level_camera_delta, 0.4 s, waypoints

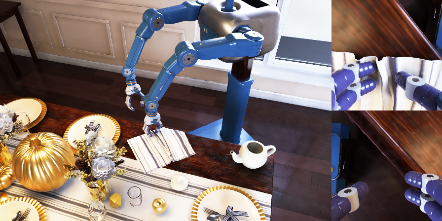R -201 1153 1281, 15 94 -31, -84 -4 -54, 44, tips 0 -32 145, 12 30 146, -12 30 146. L -98 1204 1111, 0 100 -1, 89 1 46, 23, tips 0 19 145, 12 -21 146, -12 -20 146. Camera 1220, -1 68 73, 100 2 0

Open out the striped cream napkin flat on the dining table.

R500500500500500500501t500500500i500500500m500500500 L500502500500500502479t500488496i500509498m500510498
